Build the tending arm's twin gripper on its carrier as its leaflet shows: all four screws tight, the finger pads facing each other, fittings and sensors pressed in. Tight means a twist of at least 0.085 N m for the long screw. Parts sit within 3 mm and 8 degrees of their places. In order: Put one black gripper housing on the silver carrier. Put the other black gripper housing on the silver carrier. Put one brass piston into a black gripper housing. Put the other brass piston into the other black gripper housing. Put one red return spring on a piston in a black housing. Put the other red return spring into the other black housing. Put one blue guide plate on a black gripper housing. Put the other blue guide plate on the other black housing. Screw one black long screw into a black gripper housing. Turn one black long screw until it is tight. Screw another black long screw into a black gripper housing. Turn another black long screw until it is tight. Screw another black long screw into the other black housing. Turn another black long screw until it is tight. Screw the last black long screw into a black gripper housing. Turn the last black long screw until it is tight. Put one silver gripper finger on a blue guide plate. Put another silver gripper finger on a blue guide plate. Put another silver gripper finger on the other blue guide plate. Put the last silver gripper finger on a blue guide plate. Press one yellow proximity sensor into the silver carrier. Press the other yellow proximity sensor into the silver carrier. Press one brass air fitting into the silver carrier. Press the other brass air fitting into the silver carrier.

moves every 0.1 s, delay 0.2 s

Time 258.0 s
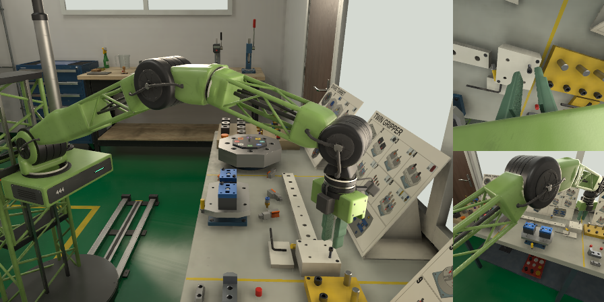C521 R559620412498600501549501413023e462538471

R500501500
R500506499499501499500
R500512498
R500512498
R500511499
R500505500
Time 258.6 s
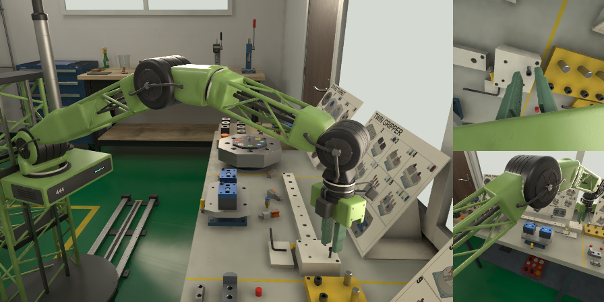C521 R559624412499600500548500412023e462539471

hold
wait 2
R500500500500500500478
hold
hold
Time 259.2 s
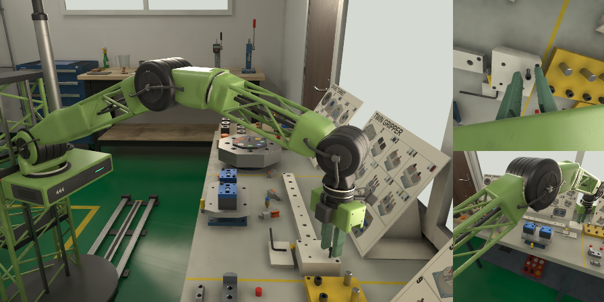C521 R559625412499600500548500412021e462539471

hold
hold
hold
hold
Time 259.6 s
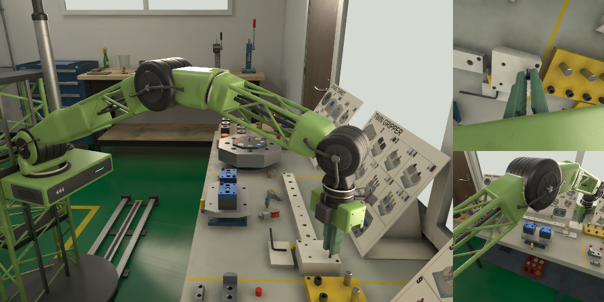C521 R559625412499600500548500412009e462539471

hold
R500493500
R500481500
R496468502
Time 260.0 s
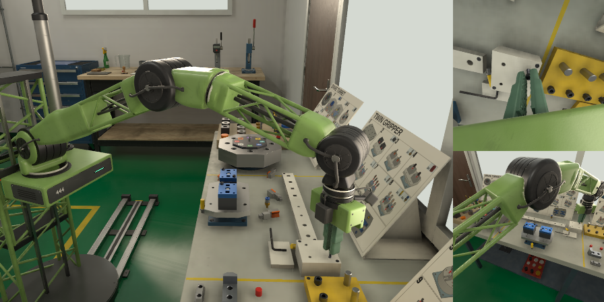C521 R559623412499600500548500412009e462539471

R490458507
R482458515500493500500
R475467522500480501500
R471478526500470501500
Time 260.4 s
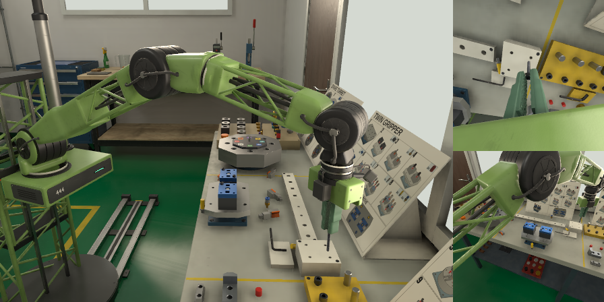C521 R555608415500600500552500415009e457526475

R470484526501466501500
R469486526501466501500
R470490524500466501500
R470491525500465500500
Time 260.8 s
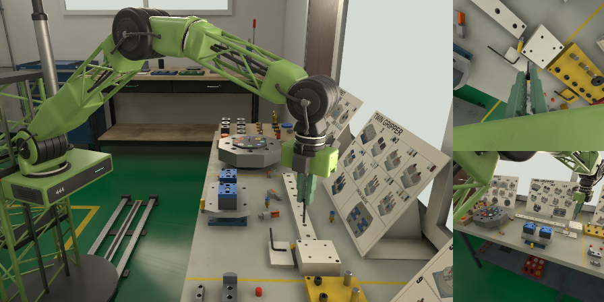C521 R541600427499600500586501449009e446505483

R470492525500465500500
R469493525500465501500
R470494525501465501500
R470496524501465501500
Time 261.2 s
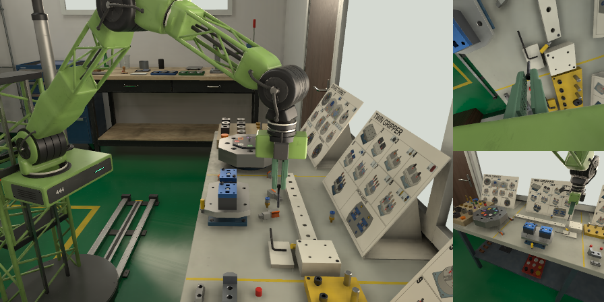C521 R527597438499600498600501500009e436489491

R469497523500465501500
R470498522500467501500
R472500522500469500500
R476502520501477500500
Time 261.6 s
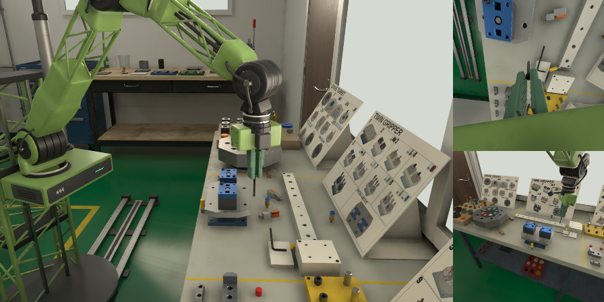C521 R513596448499600498586502551009e426478498

R479503517501488501500
R486505511500495501500
R494503506
hold
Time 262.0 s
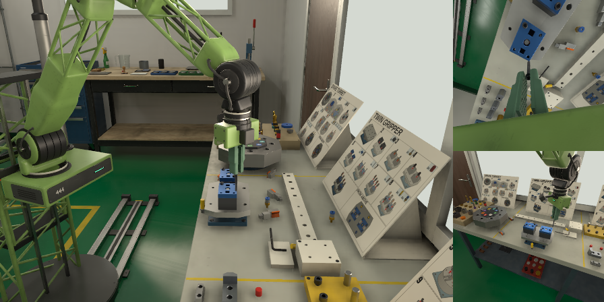C521 R503597455499600498572502570009e421472502

hold
hold
R500501500499500499507
R501502501498500499500
R501503501497500499500
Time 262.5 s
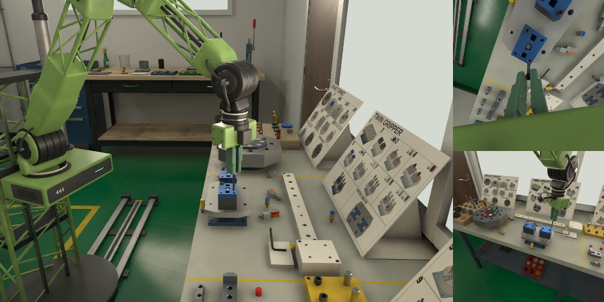C521 R503597455500600498572502569009e420472503

R501504501
R500505500
R500506500
R500506500
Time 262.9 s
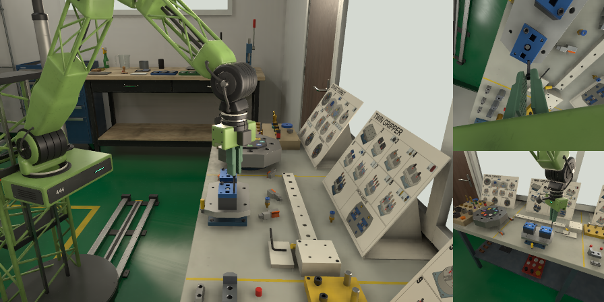C521 R504599455501600495572503569009e421472504

R500505500
R500505500
R500506500
R500506500
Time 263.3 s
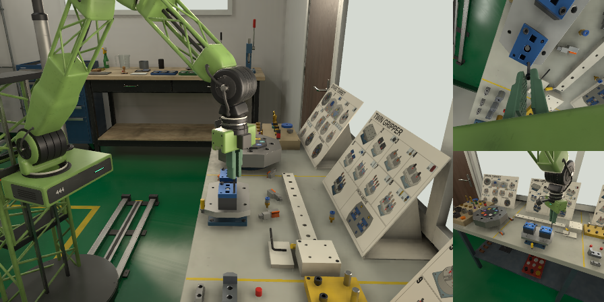C521 R504601455501600495572503569009e422473503

R500506500
R500505500
R500505500
R500506500
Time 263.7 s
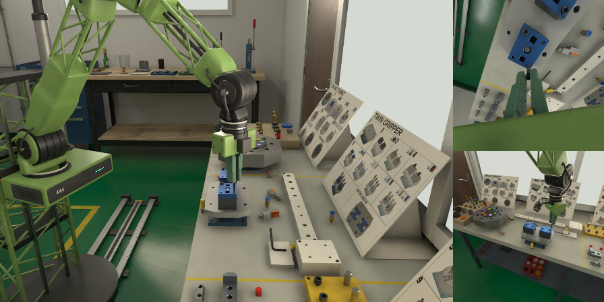C521 R504604455501600495572503569009e423474503

R500506500
R500505500
R500505500
R500506500
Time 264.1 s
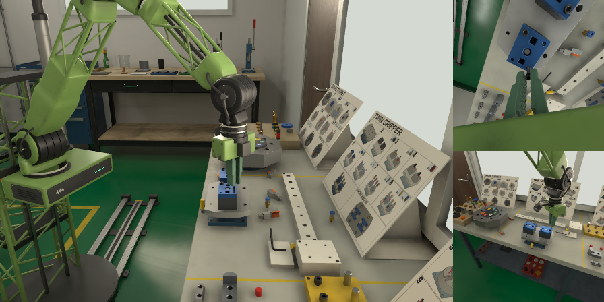C521 R504607455501600495572503569009e424475502

R500506500
R500505500
R500505500
R500506500
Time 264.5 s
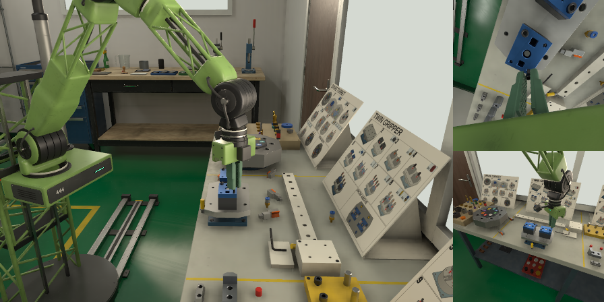C521 R504609455501600495572503569009e425476501

R499506500
R499505500
R500503501
R500500500
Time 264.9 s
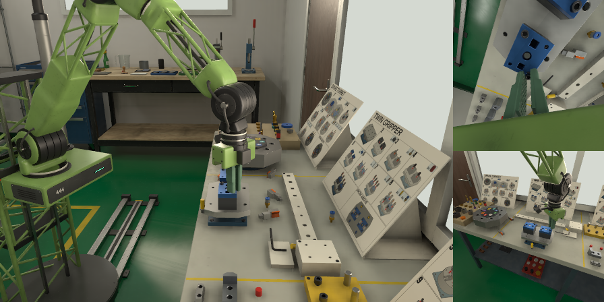C521 R504611455501600495572503569009e425476501

hold
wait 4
R500501500500517500500
R500501499500533500500
R500501499500538500500
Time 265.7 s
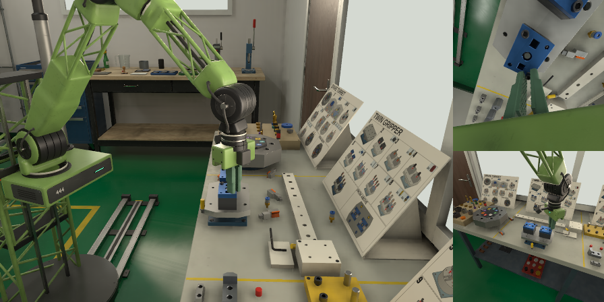C521 R504611455500600495583503556009e425476501

R500501499500539500500
R500501499500540500500
R499501499500541500500
R499501499500541500500
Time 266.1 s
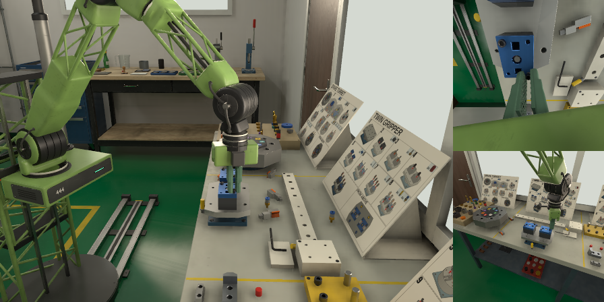C521 R504611456497600496600503499009e426477501

R499501499500541500500
R499501499500541500500
R499501499500541500500
R499501500500541500500
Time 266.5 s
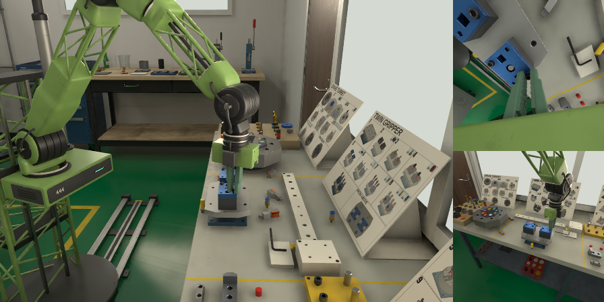C521 R505611456496600499585503447009e427478500

R499501500500541500500
R499501500500541501500
R500501499500541501500
R500501500500541500500
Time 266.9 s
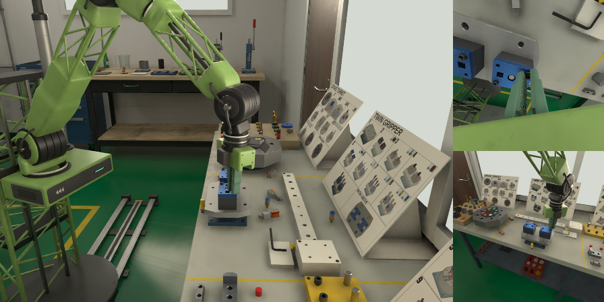C521 R506611456496600501538503407009e427478499

R500501500500541500500
R500501500500541500500
R500500500500541500500
R500500500500541500500
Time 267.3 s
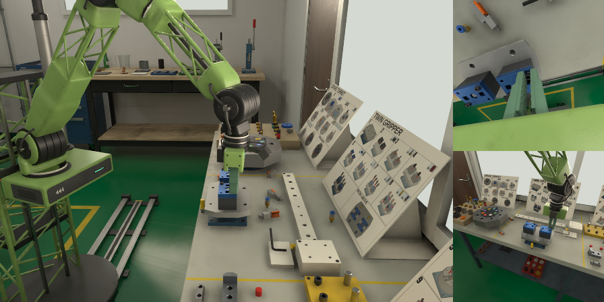C521 R506611455497600504476503403009e426478499

R500500499500541500500
R501500499500540500500
R501500499500540500500
R501500499500541500500
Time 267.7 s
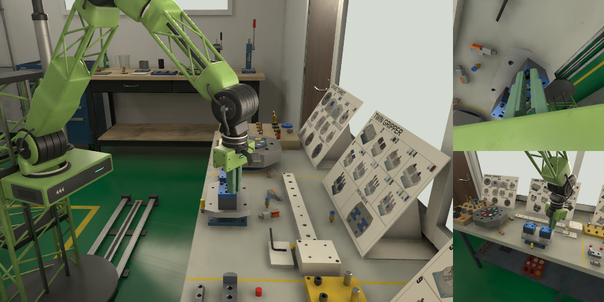C521 R506611454500600505424503435009e426478499

R501500499500541500500
R501500499500541500500
R501500499500541500500
R501500499500540500500
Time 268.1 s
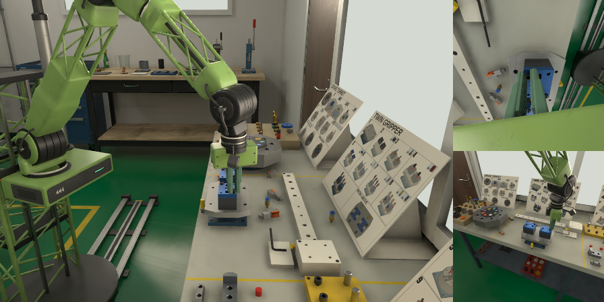C521 R506611454503600504400503492009e425477499

R501500499500539500500
R501500499499538500500
R501500499499538500500
R501500499500539500500
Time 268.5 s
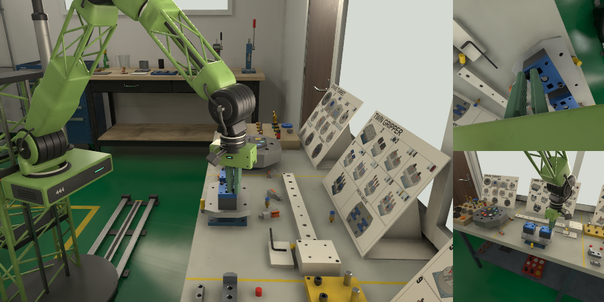C521 R505611453504600502414503550009e425477499

R501500499500539500500
R501500499500539500500
R501500499500539499500
R500500499500538500500
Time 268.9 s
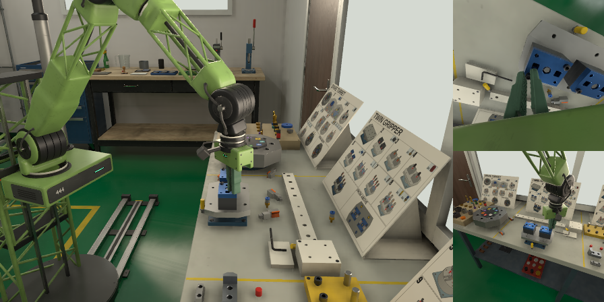C521 R504611454504600499464502593009e425476500

R500500499500538500500
R500500499499533500500
R500500499499518500500
hold
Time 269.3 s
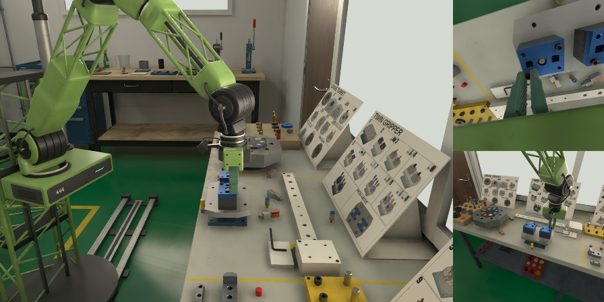C521 R504611454503600497511503599009e425476500

hold
R500500500501484501514
R500500500502468502506
R499500500502461502500
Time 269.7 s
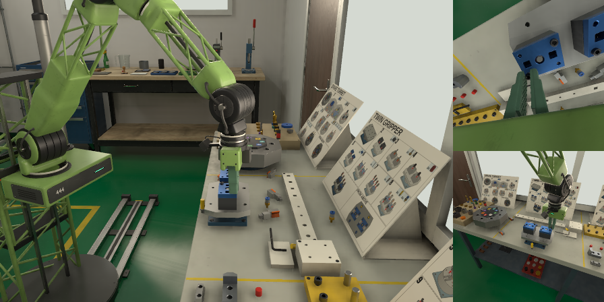C521 R504611454503600498507502600010e425477500

R499500500501459501500
R500500500500459500500
R500500500500460500500
R500500500500460500500
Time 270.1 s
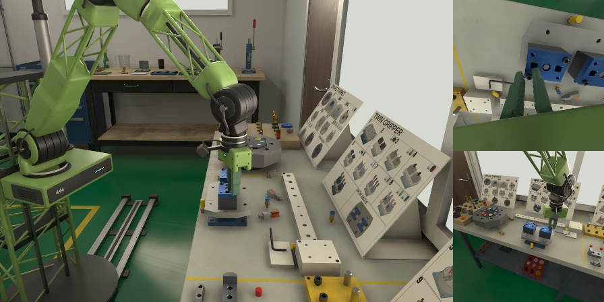C521 R504611453501600500448500586015e426477499

R500499500500459500500
R500499501500459500500
R500500501500459500500
R500501500500459500500
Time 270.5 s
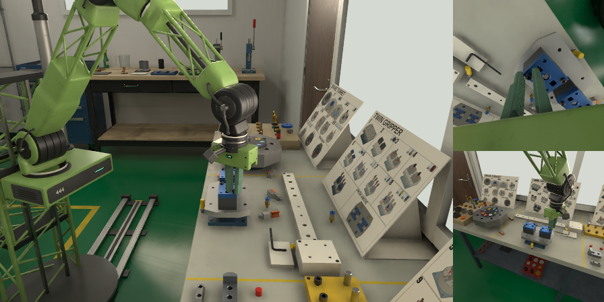C521 R505611453501600501408500539015e426477499

R500501500500460500500
R500500500500460500500
R500500500500459500500
R500500499500459500500
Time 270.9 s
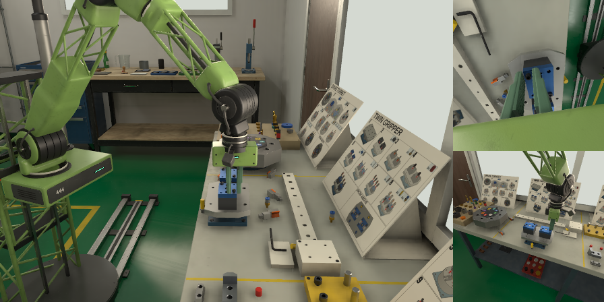C521 R506611454500600501404500470015e426477500

R499500499500459500500
R499500500500460500500
R500500500500460500500
R501500500500459500500
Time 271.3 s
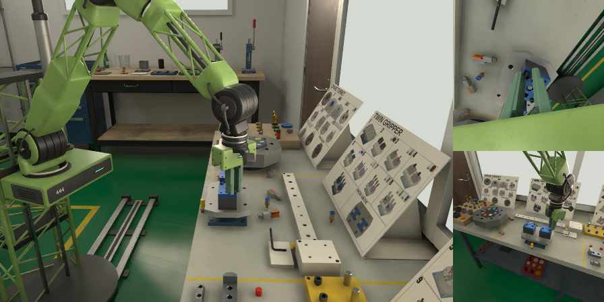C521 R506611454499600501434501425015e426477500

R501500500500459500500
R500500500500459500500
R500500500500459500500
R500500500500460500500
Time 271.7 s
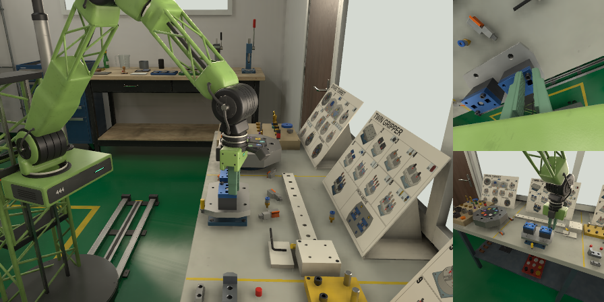C521 R506611455499600501491501400015e426477500

R500500500500460500500
R500500499500459500500
R500500499500459500500
R500500500499460500500
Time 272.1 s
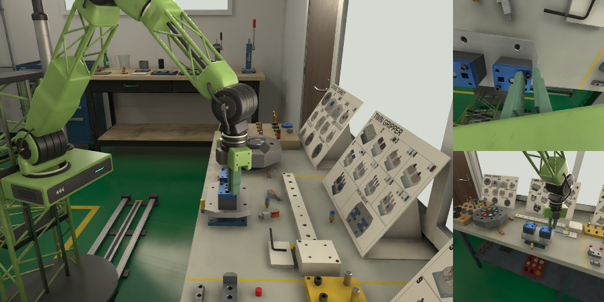C521 R506611456499600500551501414015e426477500

R500500500499461500500
R500500500500461500500
R500500500500461500500
R500500500500462500500
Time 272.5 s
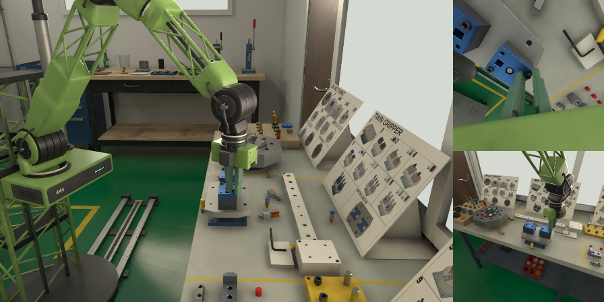C521 R505611456499600499591500458015e426477500

R501500501500462500500
R501500500500461500500
R500499500500461500500
R499500500500461500500
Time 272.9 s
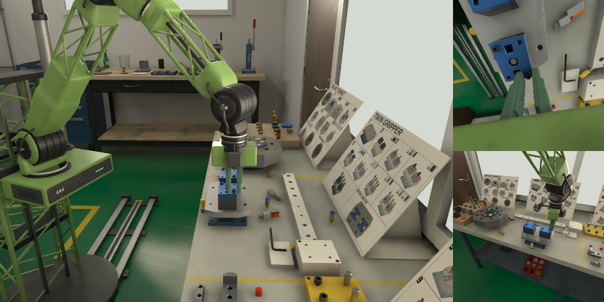C521 R504611456500600498597500524015e425477500

R500501500500461500500
R500500500500468500500
R500500500500483500500
hold
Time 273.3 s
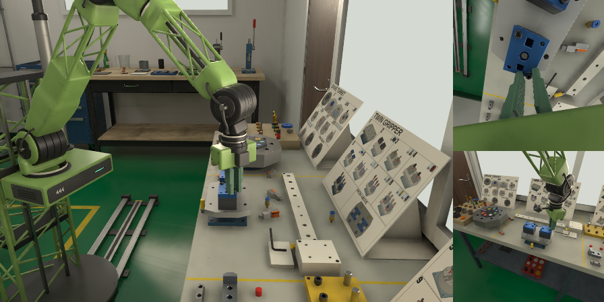C521 R504611455501600499573500568015e425477500

hold
R500500501500517500485
R500500501500534500500
R500501501500539500500
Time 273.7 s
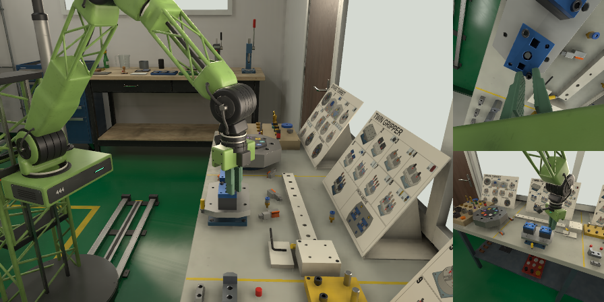C521 R504611456501600498583500556010e425477500

R500501500500539500500
R500500500500539500500
R500500500500539500500
R500500500500539500500
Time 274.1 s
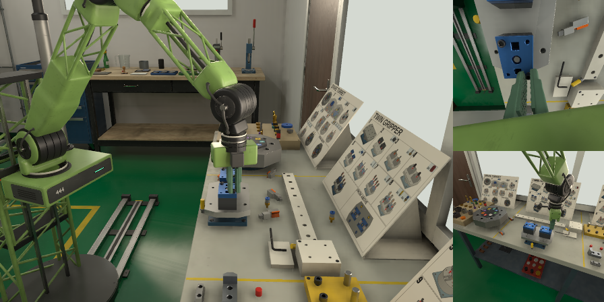C521 R504611456500600498600500499009e425477500

R500500500500539500500
R500500500500539500500
R500500500500539500500
R500500500500539500500
